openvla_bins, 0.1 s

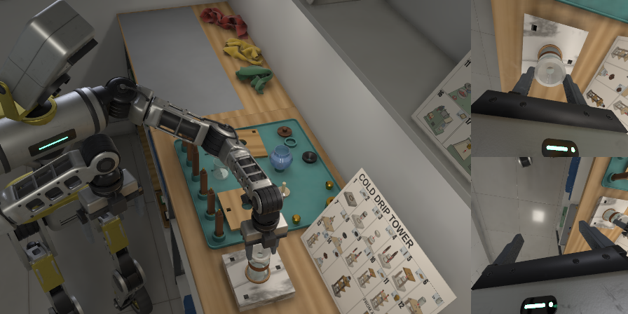R -262 145 1053, -4 72 69, 77 -42 48, 110. L 68 251 1280, -4 72 69, 95 -19 25, 57. Base. Camera 1205, 4 -72 -69

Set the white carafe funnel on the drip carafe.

128 128 128 128 128 128 255 128 129 129 128 128 128 119 128 128 128
